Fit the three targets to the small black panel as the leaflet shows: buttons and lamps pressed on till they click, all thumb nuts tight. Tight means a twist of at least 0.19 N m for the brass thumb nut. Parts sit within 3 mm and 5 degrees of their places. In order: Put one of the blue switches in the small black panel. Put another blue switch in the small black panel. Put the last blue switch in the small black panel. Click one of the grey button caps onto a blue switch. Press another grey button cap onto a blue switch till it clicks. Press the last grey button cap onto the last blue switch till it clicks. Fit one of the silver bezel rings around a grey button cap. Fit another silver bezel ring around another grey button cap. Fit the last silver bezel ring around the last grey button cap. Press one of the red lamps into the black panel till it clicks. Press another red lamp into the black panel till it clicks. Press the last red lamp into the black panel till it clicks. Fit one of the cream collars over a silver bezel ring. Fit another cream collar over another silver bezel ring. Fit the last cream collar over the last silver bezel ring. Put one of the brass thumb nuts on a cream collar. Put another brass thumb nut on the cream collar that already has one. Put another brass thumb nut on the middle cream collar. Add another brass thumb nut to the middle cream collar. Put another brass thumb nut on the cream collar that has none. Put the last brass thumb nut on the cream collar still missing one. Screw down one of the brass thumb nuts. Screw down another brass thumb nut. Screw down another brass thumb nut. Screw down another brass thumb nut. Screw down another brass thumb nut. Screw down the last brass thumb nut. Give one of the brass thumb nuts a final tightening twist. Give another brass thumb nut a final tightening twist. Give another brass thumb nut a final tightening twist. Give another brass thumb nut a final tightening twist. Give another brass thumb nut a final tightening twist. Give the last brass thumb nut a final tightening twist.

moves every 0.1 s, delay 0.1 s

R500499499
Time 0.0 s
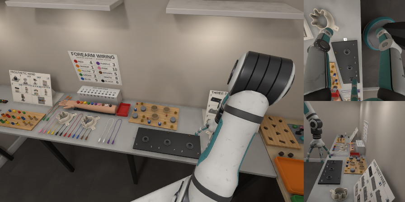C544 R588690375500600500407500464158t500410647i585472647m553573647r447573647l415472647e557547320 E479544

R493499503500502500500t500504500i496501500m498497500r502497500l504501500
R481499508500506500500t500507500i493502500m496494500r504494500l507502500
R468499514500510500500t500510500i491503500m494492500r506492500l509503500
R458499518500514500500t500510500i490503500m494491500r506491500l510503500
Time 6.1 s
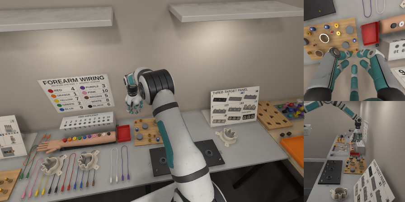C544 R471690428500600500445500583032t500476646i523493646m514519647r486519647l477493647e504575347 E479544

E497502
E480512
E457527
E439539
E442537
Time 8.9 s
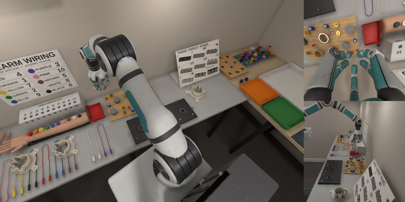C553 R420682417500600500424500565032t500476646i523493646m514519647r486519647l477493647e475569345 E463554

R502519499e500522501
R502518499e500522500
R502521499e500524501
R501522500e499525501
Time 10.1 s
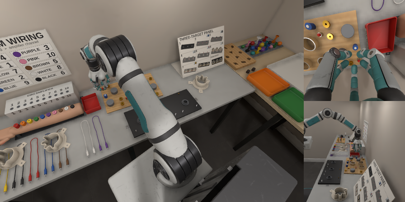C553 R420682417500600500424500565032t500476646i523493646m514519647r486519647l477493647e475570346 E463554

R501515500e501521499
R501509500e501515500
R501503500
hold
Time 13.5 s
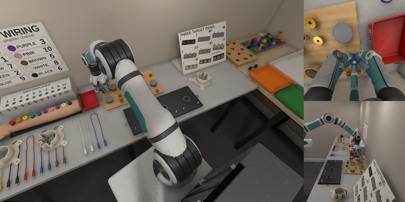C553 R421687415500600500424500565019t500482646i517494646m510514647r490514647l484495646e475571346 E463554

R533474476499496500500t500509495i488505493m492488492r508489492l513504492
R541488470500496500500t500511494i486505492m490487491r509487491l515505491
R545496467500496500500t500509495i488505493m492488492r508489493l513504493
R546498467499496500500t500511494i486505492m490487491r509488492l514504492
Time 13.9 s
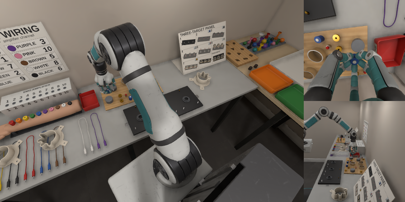C553 R436680404499600500420499560018t500483646i517494646m510514647r490514646l484495646e484555337 E463554

R545499467499496499500t500509495i487505493m491488492r508489493l513504493
R545499467500496499500
R545499467500497500500
R545499466499497500500i488504494m492489493r507490494l512503494
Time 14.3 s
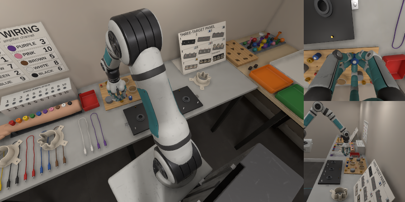C553 R456680390499600500417499556019t500482646i517494646m510514647r490514646l484495646e494545328 E463554

R545499467499496499500i487505493m491488492r508489493l513504493
R545500467500496499500i488504493m492489493r507490493l512503493
R544502468500496500500
R541505470499496500500
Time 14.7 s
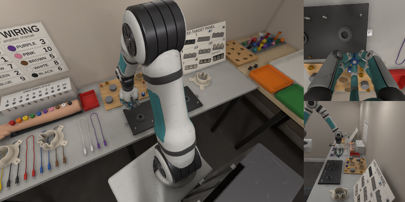C553 R475680375499600500414499551019t500482646i517494646m510514647r490514646l484495646e504538319 E463554

R529513479499497499500t500510495i486505492m491488492r508489493l514504493
R516520488500498499500t500511494i485506491m490486491r510487492l515504492
R507520495t500512493i484506490m489485490r510487491l516505491
R503514498
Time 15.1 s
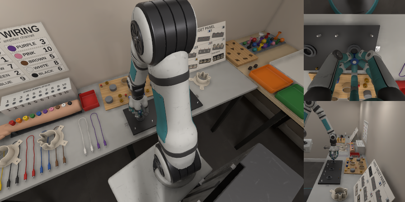C553 R483687369500600500412500548018t500483646i517494646m510514647r490514646l484495646e505538321 E463554

R501507499
hold
hold
hold
hold
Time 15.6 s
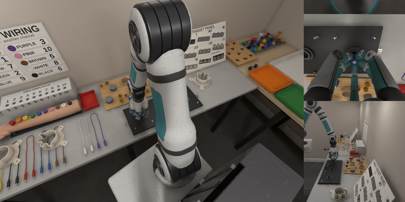C553 R483689369500600500412500548018t500483646i517494646m510514647r490514646l484495646e504539322 E463554

hold
R500500500
R500501499
R501503499
R501505499
R501505500
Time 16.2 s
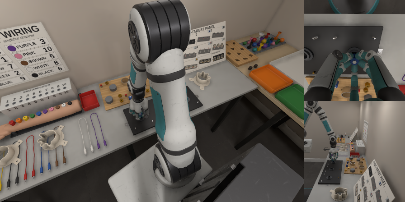C553 R483691369500600500412500548018t500483646i517494646m510514647r490514646l484495646e503539324 E463554

R501505500
R501505499
R501505499
R501505499
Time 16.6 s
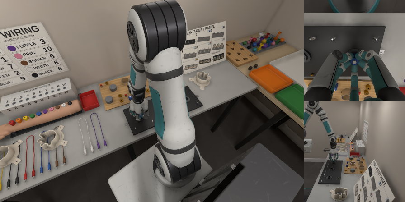C553 R483693369500600500412500548018t500483646i517494646m510514647r490514646l484495646e502541326 E463554

R501505500
R501505500
R501503500
R501499499t500513493i483506490m488485489r510486490l517504490
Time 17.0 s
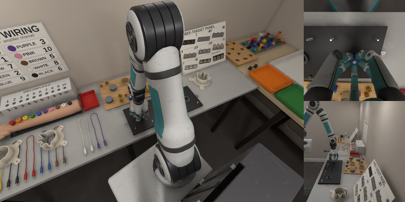C553 R483695369500600500412500548018t500483646i517494646m510514646r491514646l484495646e502542327 E463554

hold
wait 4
Rt500510495i487505493m491489492r508490493l513504493
Rt500503499i496502498m497496498r503496498l505501498
Rt500499500i501500500m500501500r500501500l499500500
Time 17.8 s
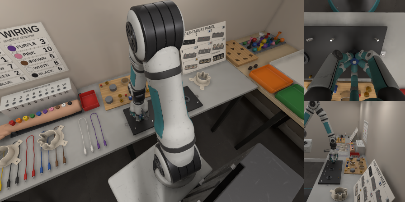C553 R483695369500600500412500548018t500482646i517494646m510514646r490514646l484495646e502541327 E463554

hold
Rm500501500r500501500
Rt500499499i500500499m500501499r499501499l499500499
Rt500497499i503499499m502502499r498502499l497499499
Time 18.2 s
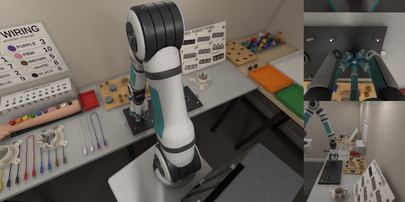C553 R483695369500600500412500548022t500481646i519494646m511515647r489515647l482494647e502541327 E463554

Rt500494500i505498500m504505500r496505500l494498500
Rt500495500i505498500
Rt500498501i503499501m502503501
Rm501501500r499501500l499500500
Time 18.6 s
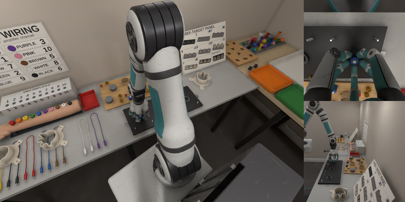C553 R483695369500600500412500548033t500475646i523492646m514520647r486519647l477493646e502541327 E463554

hold
hold
R500489501
R499479505
R492479517
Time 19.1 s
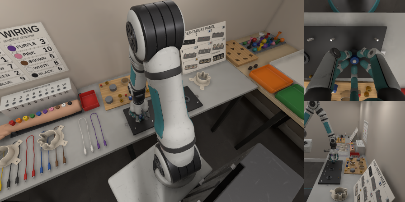C553 R483692369500600500412500548033t500476647i523492647m515520647r486520646l477493646e503540323 E463554

R485486531
R481493540
R480497542
R480499541
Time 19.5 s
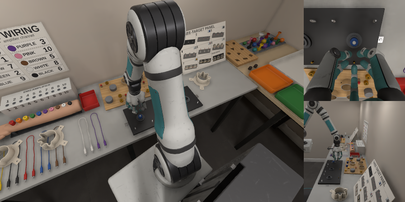C553 R476687383500600499412500548033t500476647i523492647m515520647r486520646l477493646e500543329 E463554

R481499540
R483499537
R485499532
R488500525
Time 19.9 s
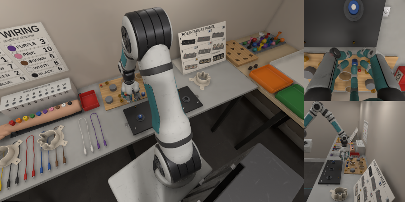C553 R468687400500600499412500548033t500476647i523492647m515520647r486520646l477493646e496550338 E463554

R491499518
R496499509
hold
R501499500
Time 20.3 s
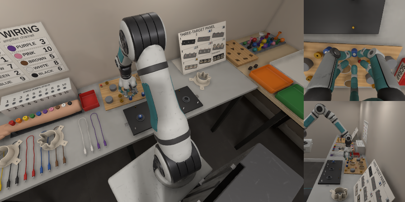C553 R464687406500600499412500548033t500476647i523492646m515520647r486520646l477493646e495553340 E463554

hold
hold
hold
R501506499
R501513499
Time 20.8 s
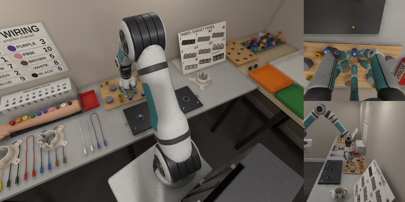C553 R464688407500600500412500548033t500476647i523492646m515520647r486520646l477493646e495553341 E463554

R501517499
R500517499
R500513500
R501508499
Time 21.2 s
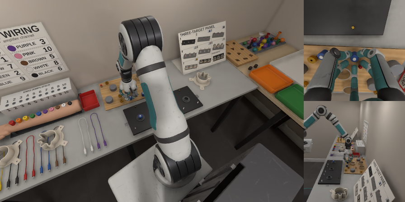C553 R464695406500600499412500548033t500476647i523492647m515520647r486520646l477493646e493557344 E463554

hold
R501500500
hold
Rt500504500i497501500m498497500r502498500l503501500
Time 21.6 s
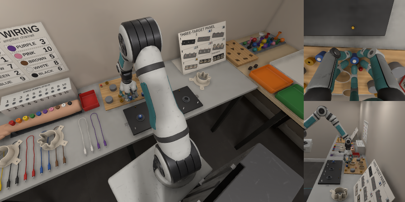C553 R464696406500600500412500548033t500476647i523492647m515520647r486520646l477493646e493557345 E463554

Rt500507500i494502500m496494500r504495500l506502500
Rt500510500i491503500m494492500r506492500l509503500
Rt500505500i495502500m497496500r503496500l505501500
Rt500500499i495502500m500500499r503496500l505501500
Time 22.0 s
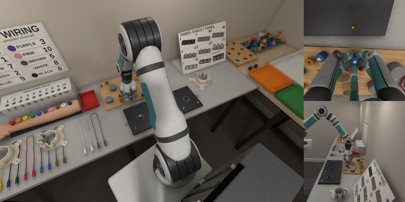C553 R464696406500600500412500548021t500482648i518494648m511516648r489515647l483495647e493557345 E463554

R501500499t500504498i496502498m497495498r503496498l503501499
Rt500510496i489504494m493489494r507491494l510503495
Rt500514493i483506489m489484490r510486490l516505490
Rt500515492i481506488m488483488r512484488l518506488
Rm488483488l517506489
Rt500510495i487504493m492487492r509489492l511504493
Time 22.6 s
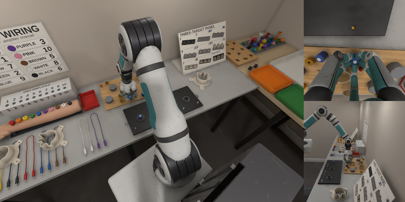C553 R464696406500600500412500548019t500484647i517494647m510515647r490514647l485495646e493557345 E463554

Rl511504494
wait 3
R500499499
hold
hold
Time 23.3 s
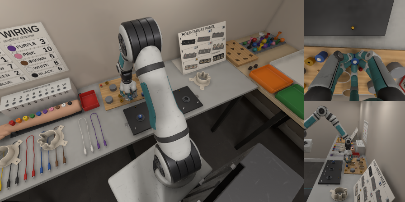C553 R464696406500600500412500548019t500484647i517494647m511515647r490514647l484495646e493557345 E463554

hold
R501487500
R502475499
R511467496
R522467492
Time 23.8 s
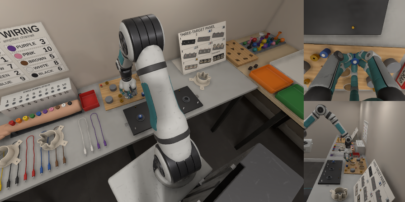C553 R466687406500600500412500548019t500484647i517494647m511515647r490514647l484495646e496552340 E463554

R534476489
R542488485
R546496484
R547498483
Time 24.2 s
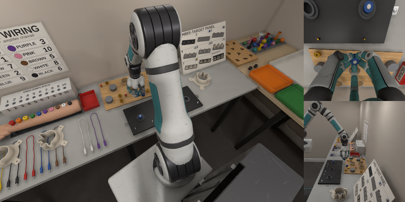C553 R482681400499600500412499548019t500484647i517494647m511515647r490514647l484495646e505545333 E463554

R548499483
R548500483t500511494i485505491m491485491r510488491l513505492
R547500483i486505492m491486492r510489492l512504493
R547500483t500512494i484506491m490485491r511487491l514505492
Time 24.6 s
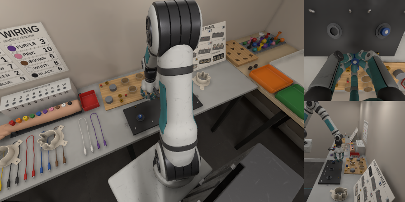C553 R503681393499600500412499548019t500484647i517494647m511515647r490514647l484495646e513540328 E463554

R545503484t500513493i482506489m489483489r512486489l515505491
R541507485t500514493m488482488r512485489l516506490
R528515489
R514521495
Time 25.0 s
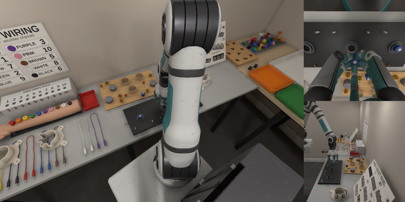C553 R519684387499600500412499548019t500484647i517494647m511515647r490514647l485495646e519540327 E463554

R504520498t500512493i484506490m490485490r510487490l513505492
R501514499t500510495i487505492m492487492r509489493l511504494
R500506499
hold
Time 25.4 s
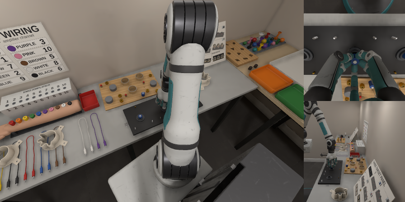C553 R520691387500600499412500548019t500484647i517494647m511515647r490514647l484495646e520543332 E463554

Rr509489492
hold
hold
R501501499
R501502499
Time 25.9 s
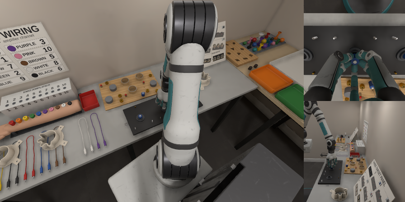C553 R520691387500600500412500548019t500484647i517494647m511515647r490514647l484495646e520543332 E463554

R500503499
R500504499
R500505499
R501505499
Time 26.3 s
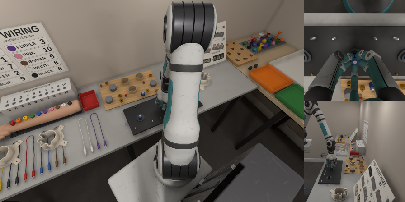C553 R520693387500600500412500548019t500484647i517494647m511515647r490514647l484495646e520544334 E463554

R501505500
R500505500
R500504499
R501499499t500512494i485506491m491486491r510488491l513504493
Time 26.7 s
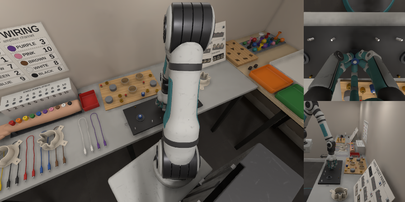C553 R520695387500600500412500548019t500484647i517494647m511515647r490514646l484495646e520545336 E463554

Rt500512493i484506491m490485491r511487491l513505492
hold
hold
hold
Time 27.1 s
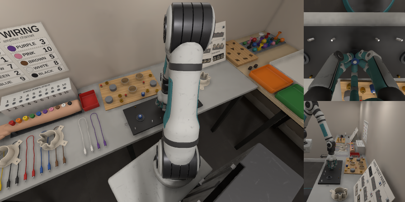C553 R520695387500600500412500548019t500484647i517494647m511515647r490514647l485495646e520544335 E463554

hold
Rt500508496i489504494m493489494r508491494l509503495
Rt500502499i497501499m498497499r502497499l503501499
Rt500499500i501500500m500501500r500501500l499500500
hold
R500500499t500500499m501501499r500501499l499500499
Rt500499499i501500499r500501499
Rt500497500i503499500m502503500r498503500l497499500
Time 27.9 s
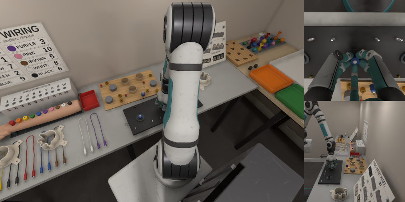C553 R520695387500600500412500548023t500482647i519494647m512517647r489516647l483495646e520544335 E463554

Rt500492500i506498499m504505500r496505500l494498500
Rt500494500m503504500
Ri503499500m501501500r498502500
Ri500500501l498499501
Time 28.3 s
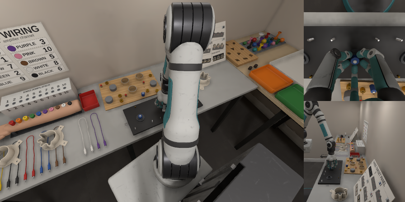C553 R520695387500600500412500548034t500475647i524492646m515521647r486520647l478493646e520544335 E463554

hold
hold
R500497500
R499488501
R495479503500501500500
